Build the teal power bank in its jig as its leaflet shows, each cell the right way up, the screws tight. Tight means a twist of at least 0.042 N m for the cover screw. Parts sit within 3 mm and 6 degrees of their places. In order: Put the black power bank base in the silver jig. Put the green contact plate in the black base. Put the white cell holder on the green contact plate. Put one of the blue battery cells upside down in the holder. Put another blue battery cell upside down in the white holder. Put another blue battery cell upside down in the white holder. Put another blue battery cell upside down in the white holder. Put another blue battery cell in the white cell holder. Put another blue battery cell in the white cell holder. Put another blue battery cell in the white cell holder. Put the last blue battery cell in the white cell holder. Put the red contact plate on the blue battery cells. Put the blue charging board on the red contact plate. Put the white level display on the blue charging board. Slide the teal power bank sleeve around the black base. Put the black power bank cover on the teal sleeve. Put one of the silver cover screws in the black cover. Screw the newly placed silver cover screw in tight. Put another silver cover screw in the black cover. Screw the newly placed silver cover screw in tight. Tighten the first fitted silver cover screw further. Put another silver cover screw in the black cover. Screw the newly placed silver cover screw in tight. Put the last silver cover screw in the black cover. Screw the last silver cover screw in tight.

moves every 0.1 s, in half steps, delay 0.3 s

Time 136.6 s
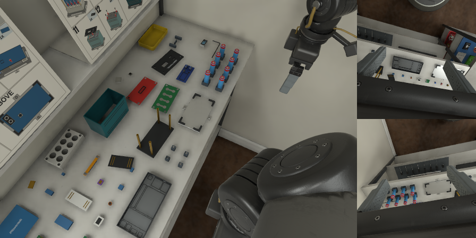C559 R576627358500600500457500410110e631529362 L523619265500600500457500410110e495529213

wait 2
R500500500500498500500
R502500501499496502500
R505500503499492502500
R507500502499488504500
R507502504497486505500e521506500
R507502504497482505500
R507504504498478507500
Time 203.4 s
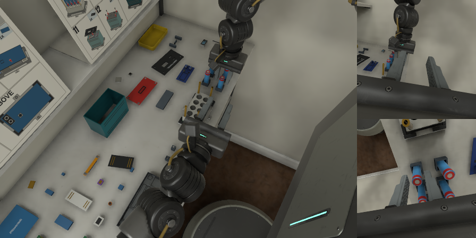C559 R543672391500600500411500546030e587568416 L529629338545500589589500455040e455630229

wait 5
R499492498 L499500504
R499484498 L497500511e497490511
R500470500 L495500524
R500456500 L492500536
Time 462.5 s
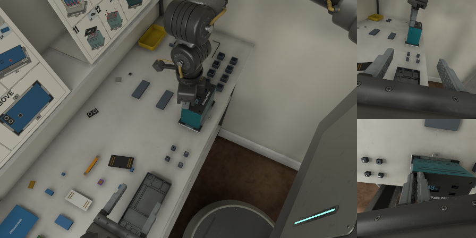C559 R509659356499600500513500599006e546573400 L481652287546514588589500454084e448601174

R500500500500500500505
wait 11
R500500500500514500500
R500500500500546500500
R500500500500572500500
R500500500500582500500
R500500500501582502500
R501500502501582502500
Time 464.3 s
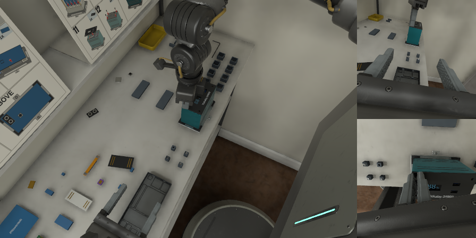C559 R509659356499600500527500596006e546574400 L481652287546514588589500454084e448601174

R501500502500582500500
R501500502500584500500
R500500500500582500500
R502500499500582500500
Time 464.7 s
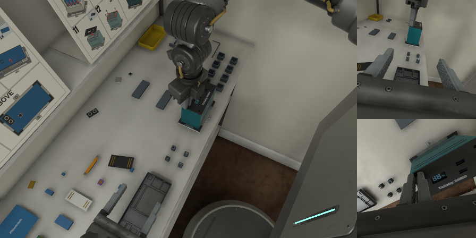C559 R509659356499600501576500565006e546576400 L481652287546514588589500454084e448601174

R502500499500582500500
R502500499500582500500
R502500499500584500500
R502500499500584500500
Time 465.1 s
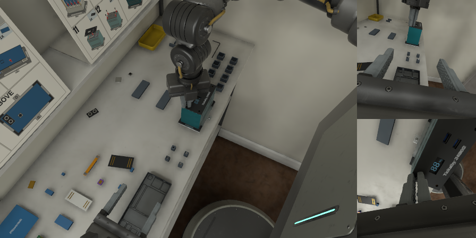C559 R509659356500600501599500511006e547578399 L481652287546514588589500454084e448601174

R502500499500584500500
R500500500500572500500
R500500500500552500500
R500500500500536500500
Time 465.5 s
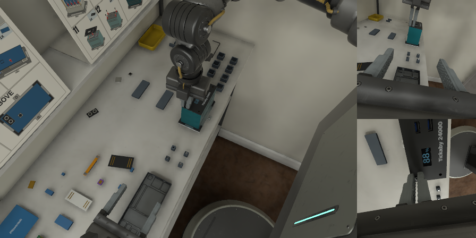C559 R509659356500600501588500453006e546578399 L481652287546514588589500454084e448601174

R500500500500528500500
R500500500500526500500
R500500500500526500500
R500500500500528500500
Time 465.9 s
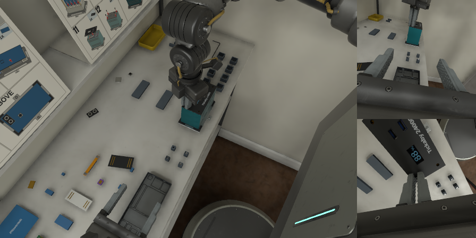C559 R510659356501600501562500422006e546578399 L481652287546514588589500454084e448601174

R500500500500528500500
R500500500500528500500
R500500500500538500500
R500500500500558500500
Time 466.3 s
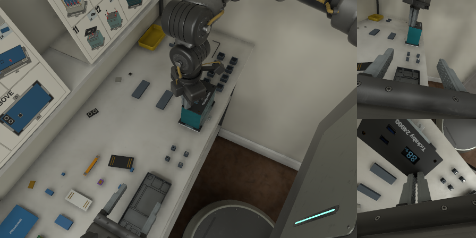C559 R510659356501600501546500411006e546578399 L481652287546514588589500454084e448601174

R500500500500574500500
R500500500500566500500
R500500500500536500500
hold
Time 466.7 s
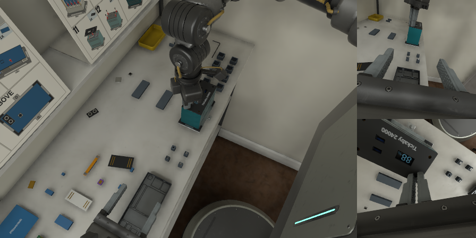C559 R510659356501600500518500402006e546578399 L481652287546514588589500454084e448601174

hold
R500500500500500500514
R500500500500500500507
hold
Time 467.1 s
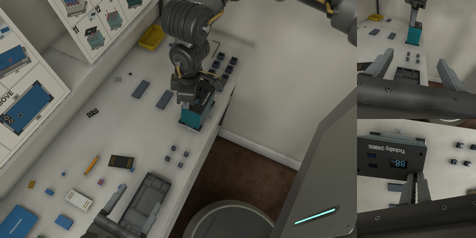C559 R510659356501600500487500401006e546578399 L481652287546514588589500454084e448601174

hold
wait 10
R500500500500488500500
R500500500500464500500
R500500500500444500500
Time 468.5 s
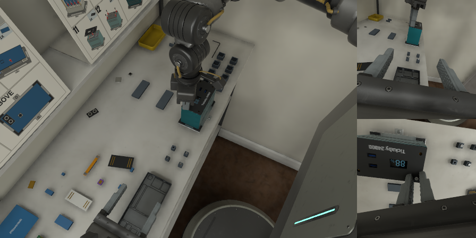C559 R510659356501600500487500401013e546578399 L481652287546514588589500454084e448601174

R500500500500438500500
R500500500500436500500
R502500499500436500500
R500500500500436500500
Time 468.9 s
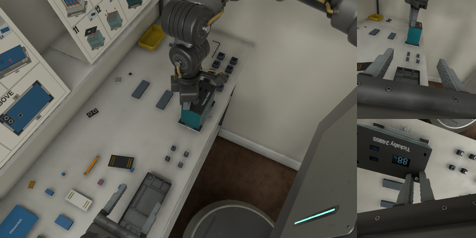C559 R509659356501600500510500400013e546578399 L481652287546514588589500454084e448601174

R500500500500436500500
R500500500500436500500
R500500500500436500500
R501500502500438500500
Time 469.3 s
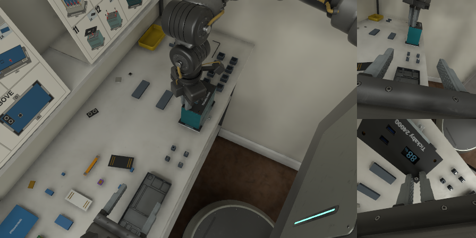C559 R510659356501600501554500416013e546577399 L481652287546514588589500454084e448601174

R501500502500438500500
R500500500500436500500
R500500500500436500500
R500500500500436500500
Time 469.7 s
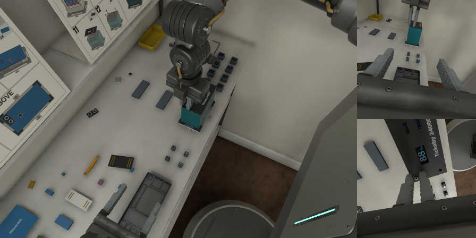C559 R509659356500600501586500448013e546576399 L481652287546514588589500454084e448601174

R500500500500436500500
R500500500500436500500
R500500500500436500500
R500500500500436500500
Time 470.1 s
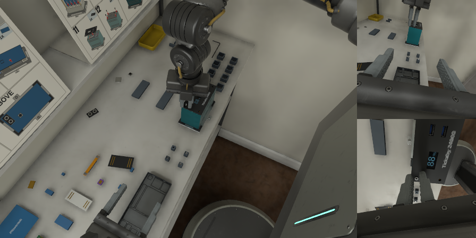C559 R509659356500600501600500492013e546576399 L481652287546514588589500454084e448601174

R502500499500436500500
R502500499500436500500
R500500500500436500500
R500500500500436500500
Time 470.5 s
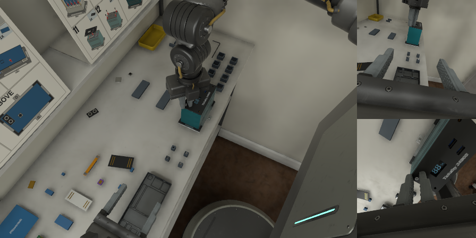C559 R509659356500600501593500538013e546575399 L481652287546514588589500454084e448601174

R500500500500436500500
R500500500500438500500
R500500500500438500500
R500500500500436500500
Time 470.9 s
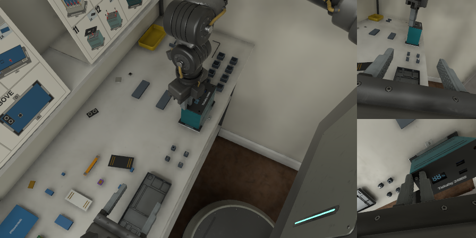C559 R509659356499600501565500576013e546574400 L481652287546514588589500454084e448601174

R501500502500448500500
R501500502500472500500
hold
hold
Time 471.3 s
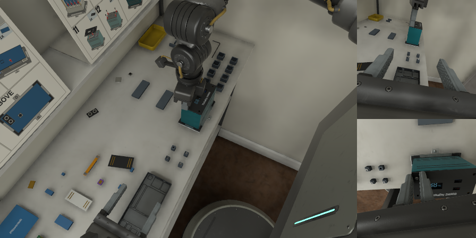C559 R509659356499600500525500597013e546574400 L481652287546514588589500454084e448601174

hold
hold
hold
hold
R502500499500500500496
